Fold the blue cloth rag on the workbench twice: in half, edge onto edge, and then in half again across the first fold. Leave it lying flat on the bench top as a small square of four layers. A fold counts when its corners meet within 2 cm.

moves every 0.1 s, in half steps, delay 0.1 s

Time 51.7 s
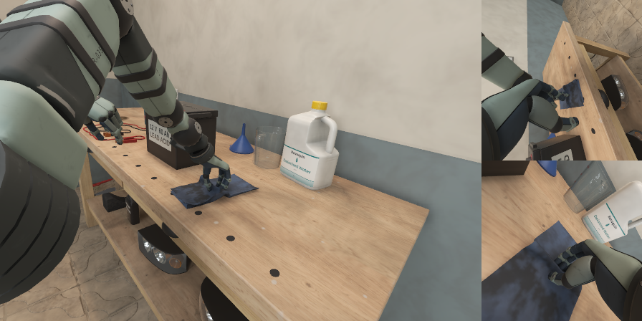C521 R488581404500600500580500560015t512524605i517553605m503553605r489550602e450484340 L429544378511590541404500528026t512487604i513435605m506463562r492466555e344473331

R498504496t500505500i500495500m500495500r500495500
Rt500506500i500495500m500495500r500495500
R500506496t500506500i500494500m500495500r500495500
Rt500506500i500494500m500495500r500494500
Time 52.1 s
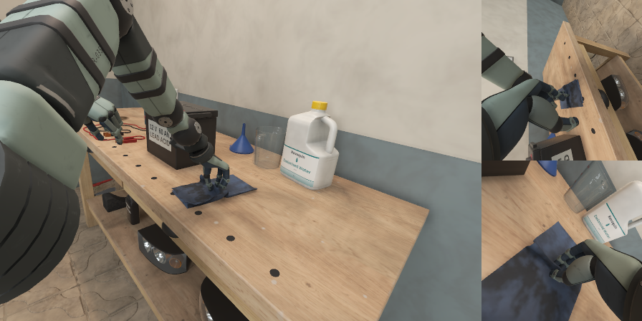C521 R488581404500600500580500560004t512529605i517546606m503546605r489544602e450483340 L428544378511590541404500528026t512487604i513435605m506463562r492466555e344473331

Rt500508499i500494499m500495500
R498506496t500504499i500493498m500494500
Rt500506499i500496499m500496500
Rt501511497i499494498m501498499
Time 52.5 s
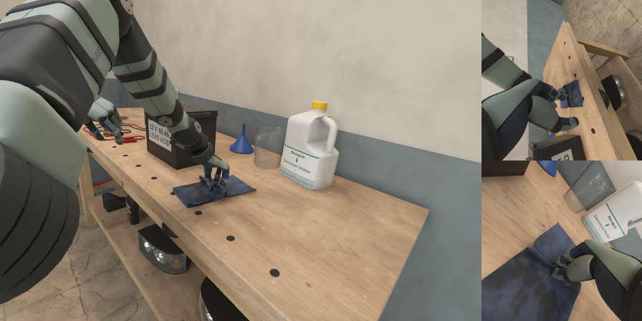C521 R488581404500600500580500560001t512530606i518544606m503543606r489539602e451483340 L428544378511590541404500528026t512487604i513435605m506463562r492466555e344473331

R497504494t502516495i499492497m501498498
Rt502519494i499490496m501496498
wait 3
R500486498500500500500m500496497
R498472496
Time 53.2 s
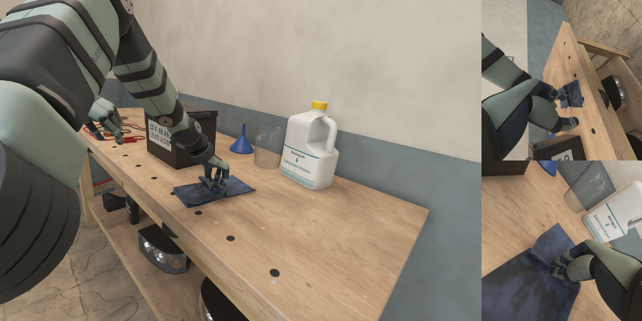C521 R488581404500600500580500560000t512531606i519543606m504542606r489539602e450483339 L429544378511591541404500528026t512487604i513435605m506463562r492466555e344473331

R500452498 L500498498
R498440496
R500440498
R500454498
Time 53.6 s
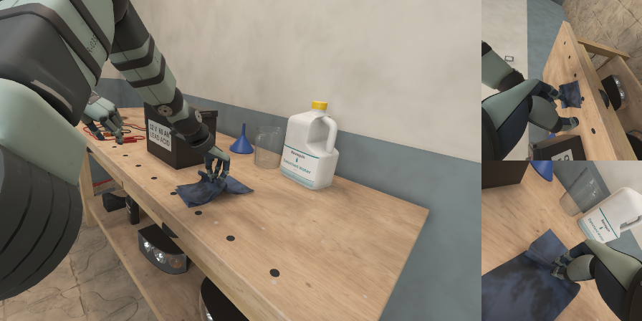C521 R488572404500600500580500560000t512532606i519543606m503543606r489539602e450478336 L429544379511591541404500528026t512487604i513435605m506463562r492466555e344473331

R500476498
hold
hold
hold
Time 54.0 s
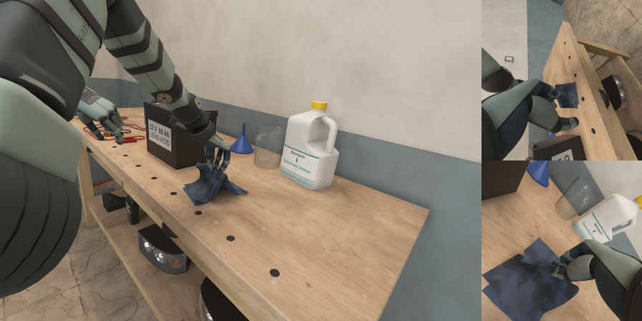C521 R488566404500600500580500560000t512532606i519543606m503543606r489539602e450475333 L429544379511591541404500528026t512487604i513435605m506463562r492466555e344473331

hold
R486486488
R473474479
R458458467
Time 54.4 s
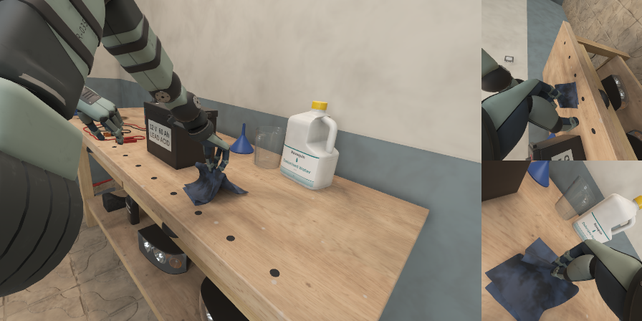C521 R487565403500600500580500560000t512532606i519543606m503543606r489539602e449475332 L429544379511591541404499528026t512487604i513435605m506463562r492466555e344473331

R447450460e472466453
R442446457e485462447
R444448459e500464450
R455456465e501472458
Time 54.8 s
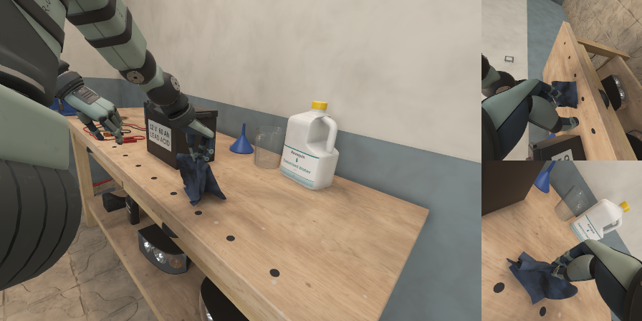C521 R477556396500600500580500560000t512532606i519543606m503543606r489539602e444467322 L429544378511591541404500528026t512487604i513435605m506463562r492466555e344473331

R468468474e500482470
R482482484e500492488
Re502498500
hold
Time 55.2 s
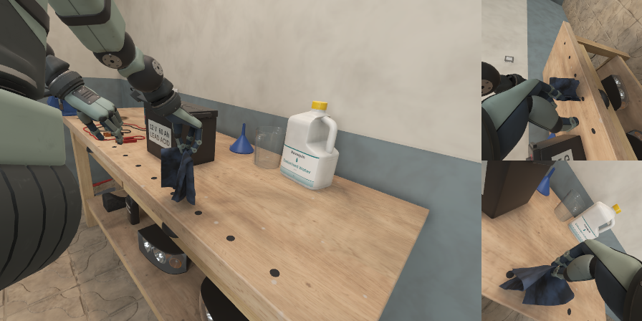C521 R470549390500600500580500560000t512532606i519543606m503543606r489539602e444462314 L429544378511591541404500528026t512487604i513435605m506463562r492466555e344473331

L500500498
hold
hold
R511512507496500502500
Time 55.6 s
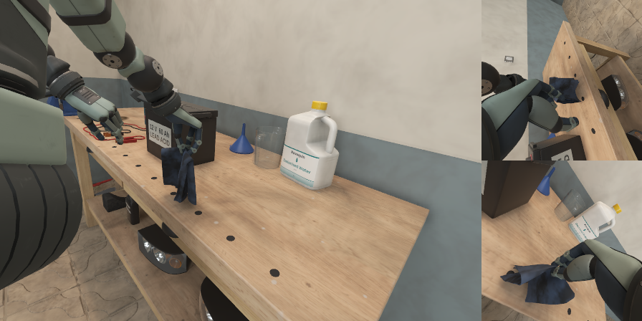C521 R470549390500600500580500560000t512532606i519543606m503543606r489539602e445462314 L429544379511591541404500528026t512487604i513435605m506463562r492466555e345473331

R524528515491500509500
R540544527488500514500
R551548536488500518500
R558546541488500518500
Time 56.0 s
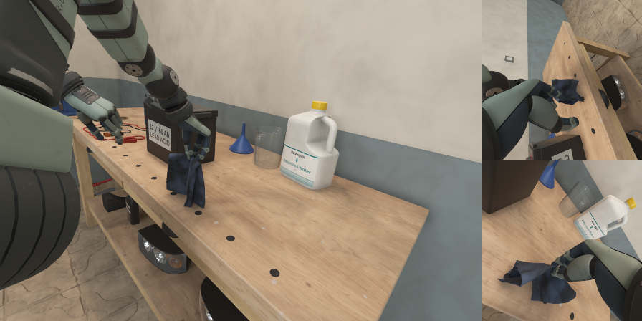C521 R474555394494600495580508560000t512532606i519543606m503543606r489539602e450465321 L428544379511590541404500528026t512487604i513435605m506463562r492466555e344473331

R560542541488500518500
R557542539488500518500
R555544539488500518500
R553548538488500518500
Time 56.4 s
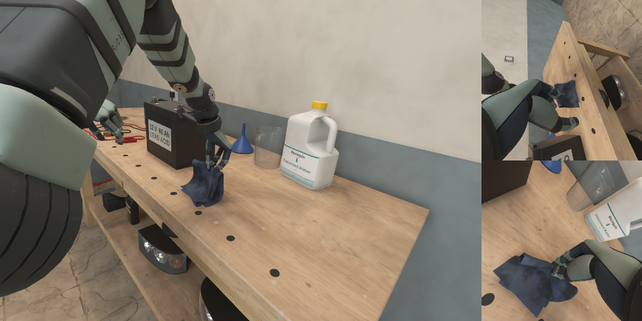C521 R488566403480597484577526558000t512532606i519543606m503543606r489539602e463474332 L429544379511590541404500528026t512487604i513435605m506463562r492466555e344473331

R551552536488500516500
R542546529490502513500
R531536520493500511500
R515518510
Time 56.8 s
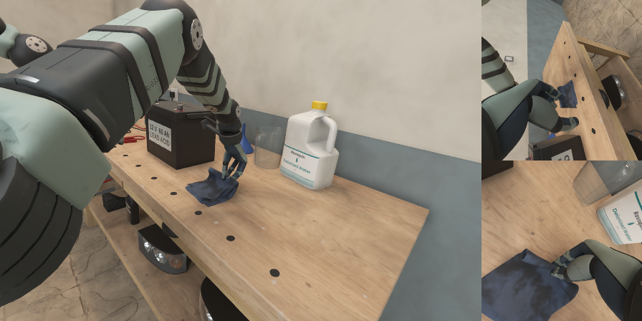C521 R497575410470592476574538555000t512532606i519543606m503543606r489539602e474489342 L429544379511591541404499528026t512487604i513435605m506463562r492466555e344473331

hold
hold
hold
hold
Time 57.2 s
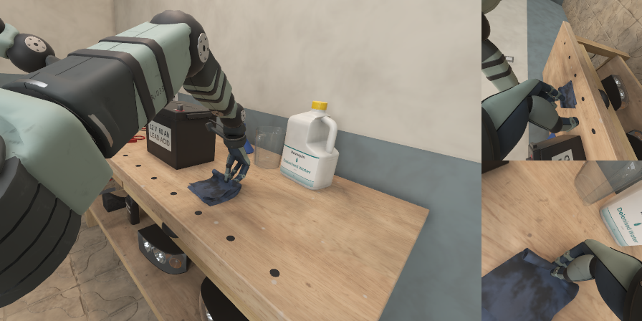C521 R499577412468591475573541555000t512532606i519543606m503543606r489539602e476493344 L429544378511590541404500528026t512487604i513435605m506463562r492466555e344473331

hold
R500498498t502514495i498492497m500497498r500501500 Lt500496500i499503500
R502496500t501503498i499502500m500505500r499510501 Lt500494500i499505500
R502496500t501490499i499514501m500514500r499518501 Li500505500
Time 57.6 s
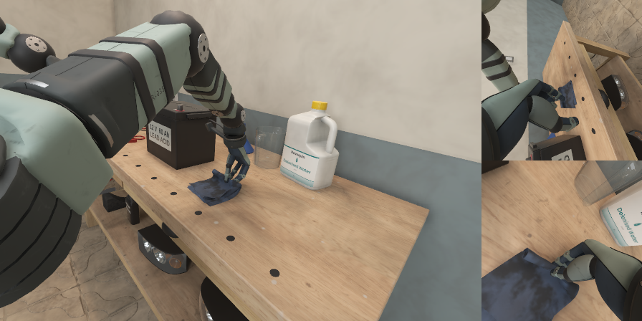C521 R499578412468591475573541555000t512532606i519543606m503544606r489539602e476493344 L429544379511591541404499528023t513485604i513436605m506463562r492466555e344473331

R502496500t501486499i499516500r500517500 Lt500495500i500505500
R502496502t501485500i499518500m500513500r501510499 Lt500496500i500505500
R502494502t500491500i499508499r501508499 Lt501496499i501506499
R502494500t500497500 Lt499500500i500501500
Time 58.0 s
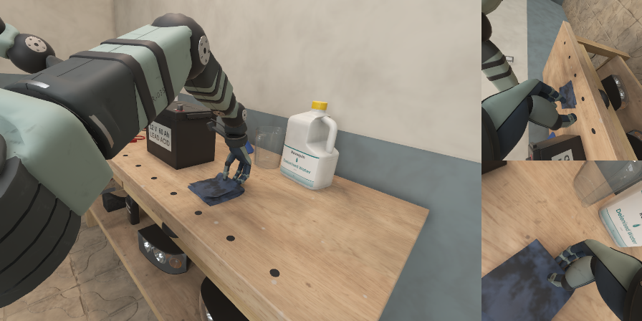C521 R500577412468591475573541555023t513521605i518558606m503557606r489556603e477494344 L429544379511591541404499528015t513480605i512441605m506463562r492466555e344473331

R502492500t500502500i500497499m500499500r500501500 L500500498t500499500i500502500
R506476503505500493500t500499500i500501500m500501500r500502500 L504504501502504500500t500492498i501509498m500500499r500500499
R509460505510498487500t500499500i500501500r500501500 L513510506504508498500t500499500i499500500m500500501r500501500
R498456496514482486500t500496500i500504500m500504500r500504500 L526520517510514497500i500498500
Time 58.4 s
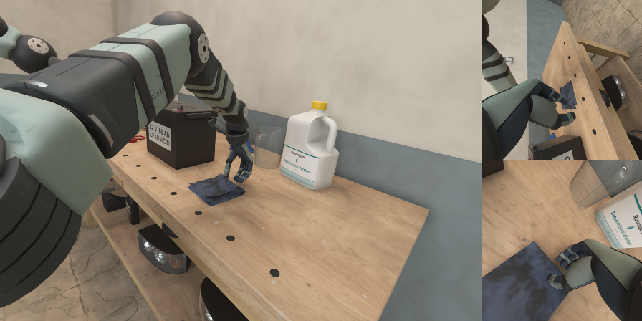C521 R501574414470593477574537556029t513519605i518560605m503560605r489560602e476494344 L430545379512590541404499529007t513475604i513448604m506463561r492466555e345473332

R486462486515462488500 L539526525516520496500r500500501
R479470480517446490500 L552532530518526498500
R477476479517436492500 L559536533520528498500
R473480475515432494500 L561538535520530496500
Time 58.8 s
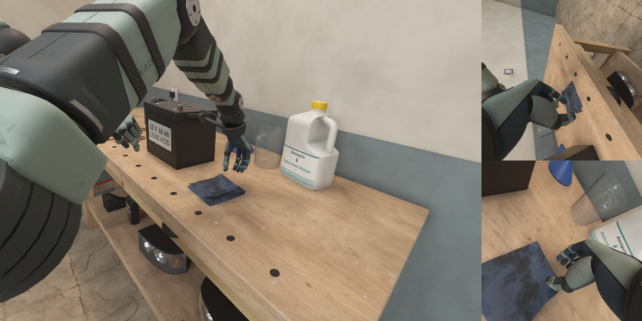C521 R500568412483597481561525575035t513516605i518563605m503564605r489564602e474483338 L438550384520586547409498541012t512478604i513444605m506463563r492466556e352479337

R470482473515430494500 L559538537520530496500
R468486472517430492500 L555540537522530495500
R470490471515432494500 L553544534520528496500
R468496468514432498500 L548548532516520496500
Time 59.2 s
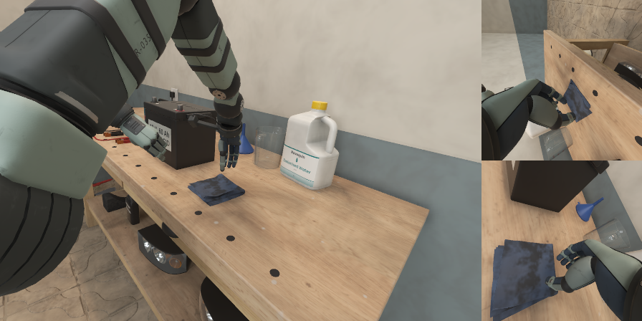C521 R494564406498599489511511599036t513515605i518564605m503564606r489564602e476475330 L452559394535577554422492562012t512478604i513444605m506463563r492466556e364490343

R465504466510430503500 L544552533512514497500
R465510466508430503500 L538556529510512499500
R468514468508432503500 L534556526508510499500
R470514473508444503500 L525546521506508497500
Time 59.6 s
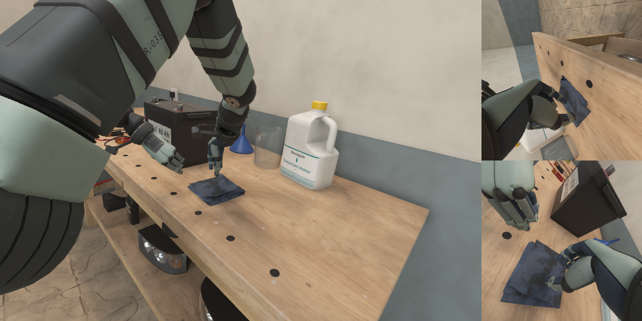C521 R488566400501600496462504593036t513515605i518564605m503564605r489564602e482473326 L462571400542572555429488569012t512478604i513444605m506463563r492466556e375505347

R479510480506460503500 L516532514504506498500
R488504487502478502500 L507516505504504500500
hold
hold
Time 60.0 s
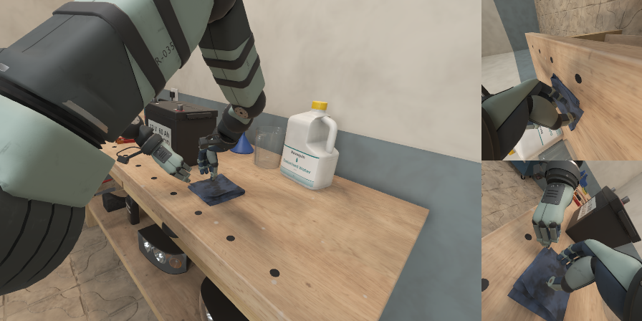C521 R484568397500600500440500580036t513515605i518564605m503564606r489564602e486476327 L466577403545570555432486572012t512478604i513444605m506463563r492466556e381517347

hold
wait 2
L496498499
hold
hold
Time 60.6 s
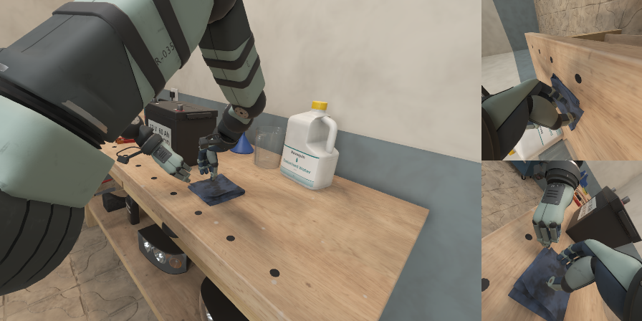C521 R484568397500600500440500580036t513515605i518564605m503564605r489564602e487476327 L466577403545570556432486572012t512478604i513444605m506463563r492466556e381517347

hold
R494514499 L498504498
R490530499 L500512498
R490536499 L502516498
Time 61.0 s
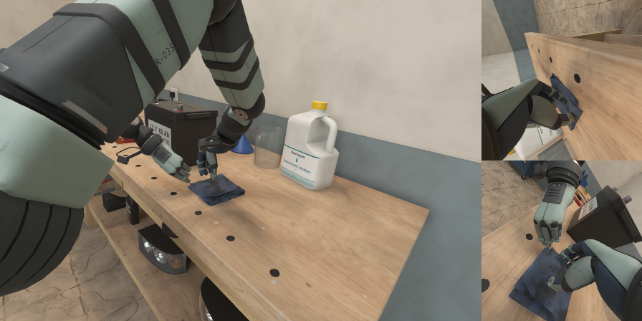C521 R484569397500600500440500580036t513515605i518564605m503564606r489564602e487477327 L466577404544570556432486572012t512478604i513444605m506463563r492466556e381517347

R494530499 L500514498
R496522499 L500510496
R496514499 L498506496
R498510498 L498506496
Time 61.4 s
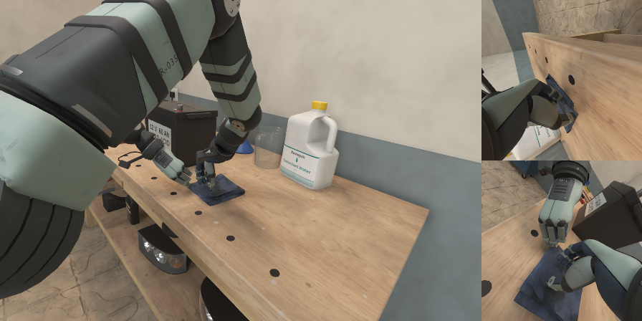C521 R483576398500600499440500580036t513515605i518564605m503564605r489564602e487480330 L467581404545570556432486572012t512478604i513444605m506463563r492466556e382520347

R498510496 L496506499
L498504496
R498500498
hold
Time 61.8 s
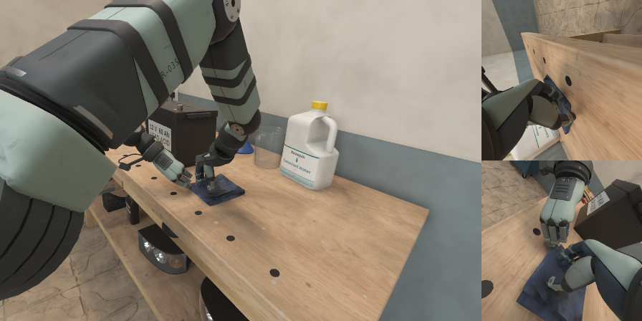C521 R483578397500600499440500580036t513515605i518564605m503564605r489564602e487481331 L467582404545570556432486572012t512478604i513444605m506463563r492466556e383522347

L496498497
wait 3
L498502496
L498504496
L498506496
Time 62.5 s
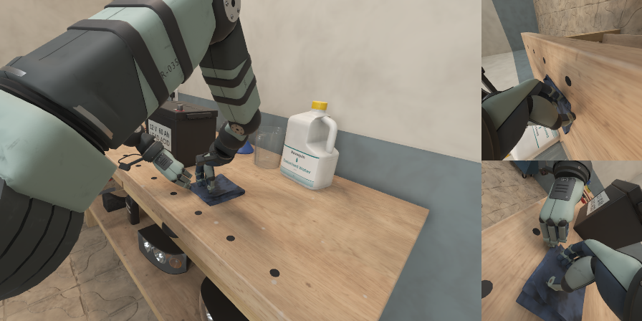C521 R483578397500600500440500580036t513515605i518564605m503564605r489564602e487481331 L466582404545570556432486572012t512478604i513444605m506463563r492466556e383522347

L496506497
Li500499501
hold
L498506496
hold
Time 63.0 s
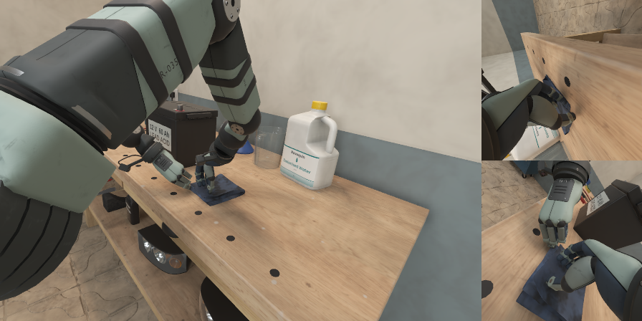C521 R483578397500600500440500580036t513515605i518564605m503564606r489564602e487481332 L466583404545570556432487572012t512478604i512444605m506463563r492466556e383522347

hold
R500502498 Li500498500
R500504498
R498504498
R498504498
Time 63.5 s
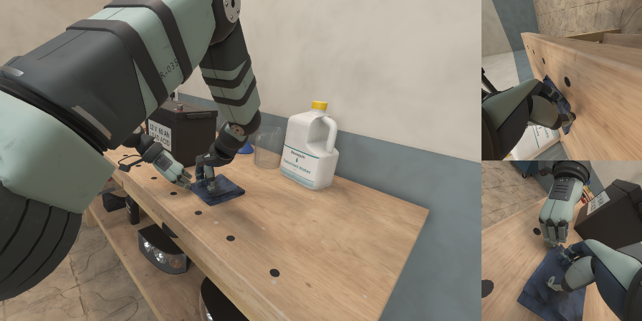C521 R483578397500600500440500580036t513515605i518564605m503564605r489564602e487482332 L466583404545570556432487572012t512478604i512444605m506463563r492466556e383522347

Li500497501
R498502498
hold
R500502500
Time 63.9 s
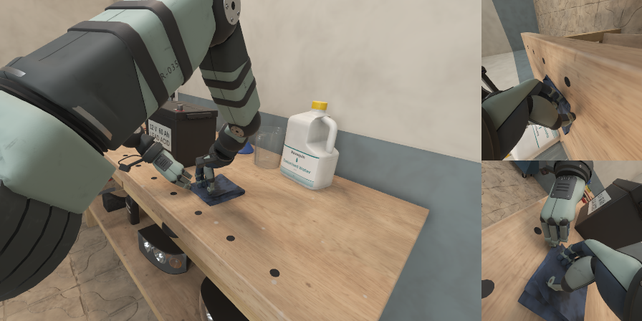C521 R483579397500600500440500580036t513515605i518564605m503564605r489564602e487482332 L466583404545570556432487572012t512478604i512444605m506463563r492466556e383522347

R500502498
R501502494500498500500 Li501497501
R503502490500496500500
R504502487500496500500
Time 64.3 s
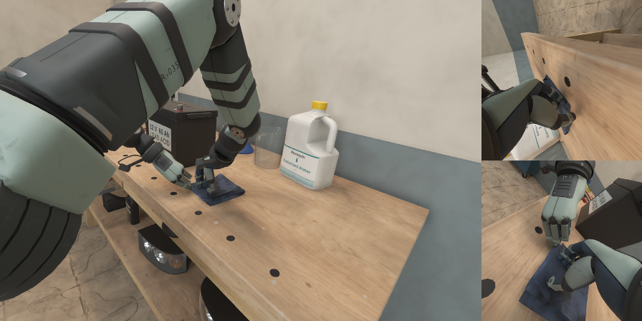C521 R483580397500600500440500580036t513515605i518564605m503564605r489564602e487483332 L466583404545570556432487572012t512478604i512444605m506463563r492466556e383522347

R505502489500496500500
R503500490500496500500
R503502490500496500500
R503502490500496500500 Li500496500
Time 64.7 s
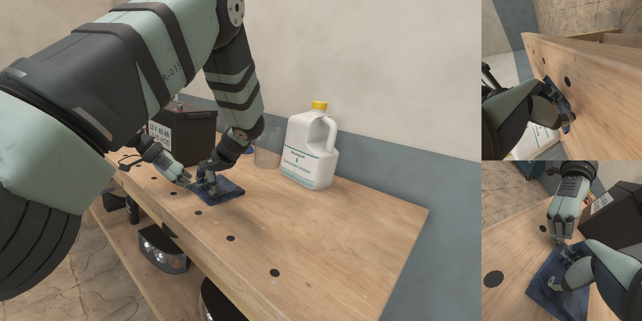C521 R484580395500600500438500578036t513515605i518564605m503564606r489564602e489483332 L466583404545570556432487572012t512478604i513444605m506463563r492466556e383522347

R503502492500496500500
hold
R501502496i500499500 L498506496
Li501497501
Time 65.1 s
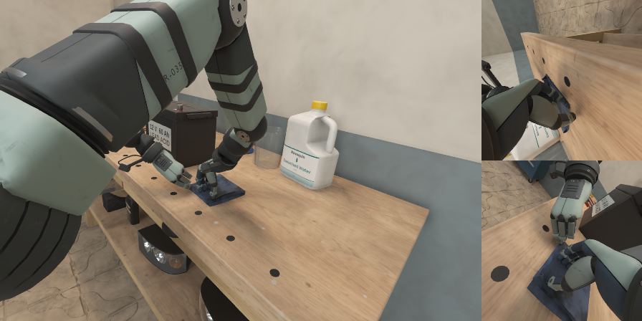C521 R485581394500600500436500576036t513515605i518564605m503564606r489564602e489483331 L466583404545570556432487572012t512478604i512443605m506463563r492466556e383522347

Rm500498499
Rt500499500 L498506496
Li501497501
Ri500498500
Rm500501501
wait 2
R500484496
R501468496t500501500i500497500m500498500r500498500 Li501498501
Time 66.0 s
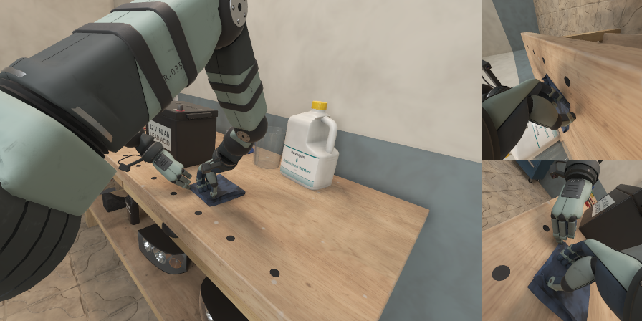C521 R485580393500600500436500577035t513515604i517564605m503563605r489564602e489483331 L466583404545570556432487572012t512478604i513443605m506463563r492466556e383522347

R501458496t500505500i500495500m500494500r500495500
R501460496t500509500i500492500m500491500r500491500
R500474496t500511500i500495500m500494500r500495500
Rt500504500i500494500m500494500r500495500
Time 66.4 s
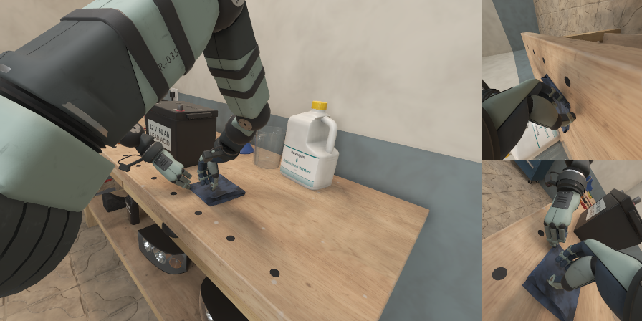C521 R485573393500600500436500577023t513521605i517557606m503557606r489558602e489478328 L466582404545570556432487572012t512478604i513443606m506463563r492466556e383522347

Rt500504500i500495500m500496500r500495500
R500498500t500501499i500498499m500498499r500496500
R500500498t500501500i500498500m500498500r500499500
R499510494500502498500t500503500i500496500m500496500r500497500 Li500497500
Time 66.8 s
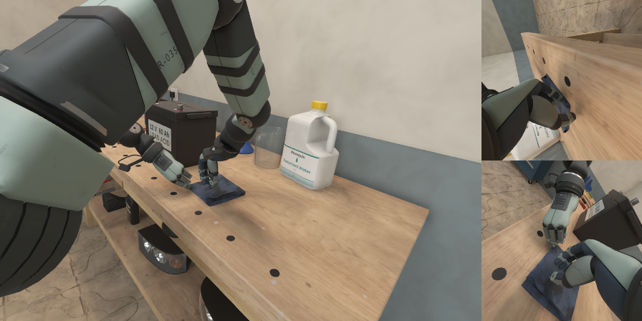C521 R486572393500600500436500577014t513526604i517552605m503553605r489553602e488478327 L466582404545570556432487572012t512478604i513443606m506463563r492466556e383522347

R500522488t500503500m500495500r500495500
R506524483502502500500t500504500i500495500m500495500
R509522479502502500500t500504500
R515514476t500502500m500499500 Li501498501
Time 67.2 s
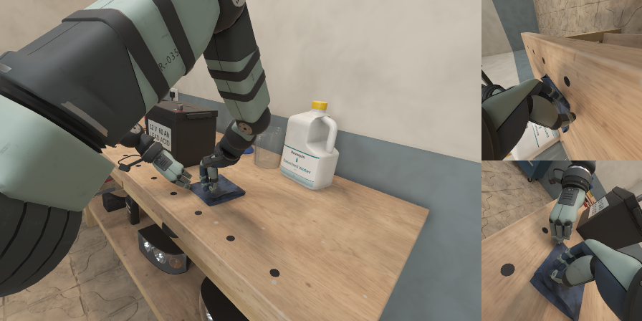C521 R487577390500600500437500578006t513529604i517548606m503548605r489548602e489479328 L466583404545570556432487572012t512478604i512443605m506463563r492466556e383523347

R517508474500502500500t500506498i500496498m500498499r500499500
R517508476t500502500i500499500m500499500
R515512478t500502499i500498499r500496500
R508508485t500505498i500497499m500498499r500494500
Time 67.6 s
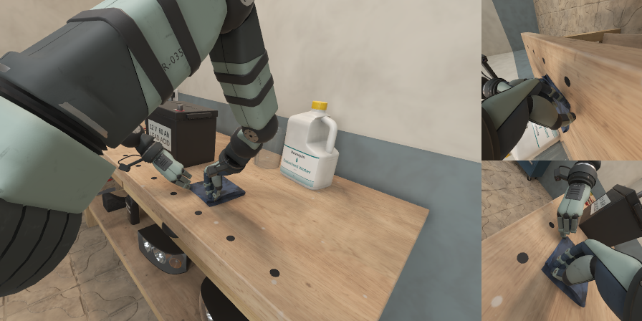C521 R490579385501600500438500578000t513533604i517545605m503546605r489547602e491479326 L466583404545570556432487572012t512478604i513443605m506463563r492466556e383522347

R501502494t501509497i500494498m500497498r500494500
Rt501507498i500496499m500497499
Rt501506498
Rt500496502i500503501m500503502r500505500
R500500500m500503501
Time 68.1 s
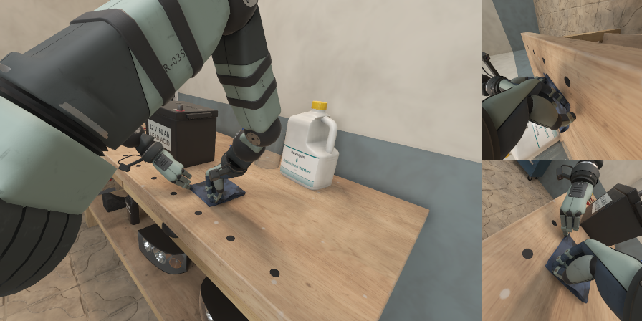C521 R491580384501600500438500578000t513536603i518544605m503543604r489541602e492479326 L466583404545570556432487572012t512478604i513443606m506463563r492466556e383522347

R498498498 L498498498500500500500
R498498498r500503500
hold
Li500499500
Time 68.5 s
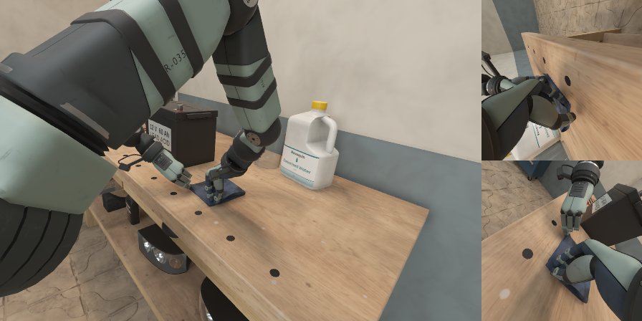C521 R491580384500600500438500578001t513532604i518546605m503546605r489546602e492479326 L466582404545570556432487572013t512478604i513442606m506463563r492466556e383522347

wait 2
R498500496
R498502496
Li500500499
R498502498
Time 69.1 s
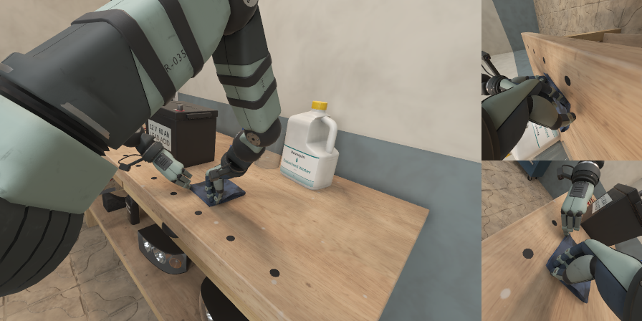C521 R491580384501600500438500578001t513532605i518547605m503546605r489547602e492479326 L466582404545570556432487572013t512478604i513443606m506463563r492466556e383522347

R498502498 L498500496
R498502498
Li500500501
hold
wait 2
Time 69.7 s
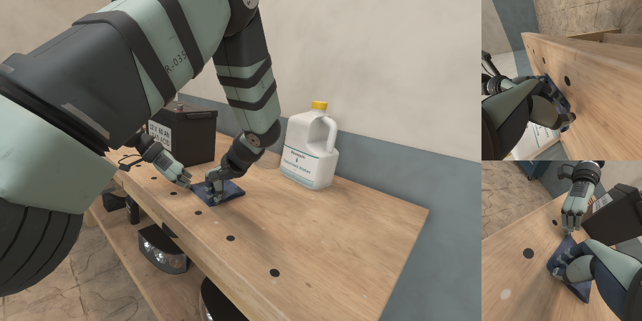C521 R491581384500600500438500578001t513532605i518546605m503546605r489547602e492479326 L466582404545570556432487572012t512478604i513443605m506463563r492466556e383522347

L498496496
L495494495
L489492491
R500498496 L482488484t500502500i499498500
R500486496 L475482479t500506500i500495500
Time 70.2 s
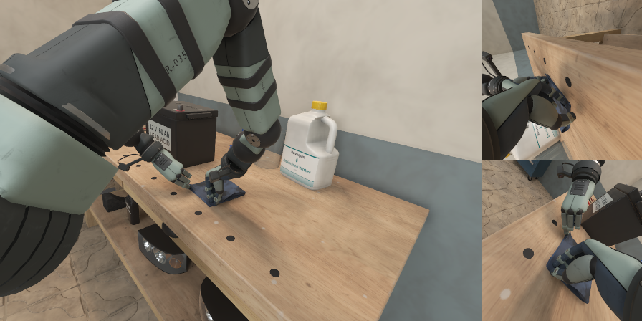C521 R491581384500600500438500578001t513532605i518546605m503546605r489547602e492479326 L466582403545570556432487572012t512478604i513443606m506463563r492466556e382520348

R500470498t500498500i499503500m500502500r500501500 L468474474t500509500i500492500
R500448500t500495500i499506500m500505500r500505500 L458462467t500511500i500490500
R504434501t500499500i500501500m500502500r500501500 L448452458t501500500i500501500
R506436503502504500500t500496500i500503500m500504500r500504500 L446448458494492501500t501500500i500500499
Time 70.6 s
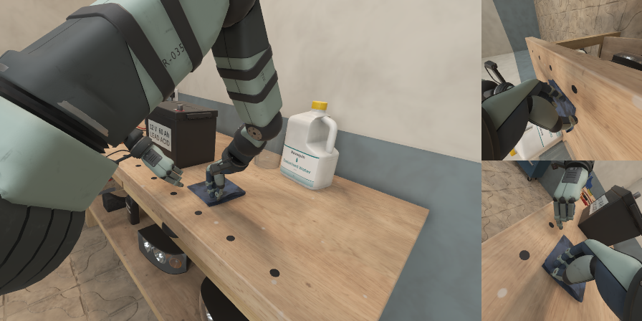C521 R492575384500600500438500578005t513531605i517549605m503548605r489548602e491476323 L460577399545570556432487572024t512486604i513435606m506463563r492466556e374508348

R511446505500508500500t500494500i501505500m500506500r500505500 L449450462488482501500t500502500i500498500
R515456506500510500500t500491500i500509500m500509500r500509500 L451450466482476504500t500508500i500492500
R517460510500512500500t500489500i500511500m500511500r500509500 L452448468480474504500t500511500i500489500
R517462510500514500500t500488500i500511500m500511500r500510500 L452446468480472504500t500512500i500489500
